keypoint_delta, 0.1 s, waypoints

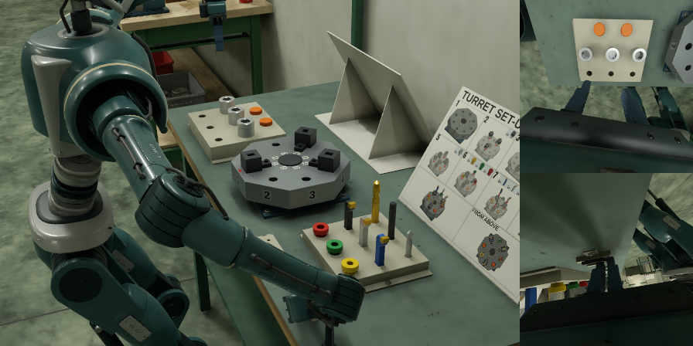R 48 779 930, -25 64 72, -94 0 -33, 5. L -134 516 1723, 0 100 0, 12 0 -99, 54. Base. Camera 798, -2 47 88, 100 4 0

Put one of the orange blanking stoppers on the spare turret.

R499470507498500499506500503 L501500500498501499500501499 B500500500
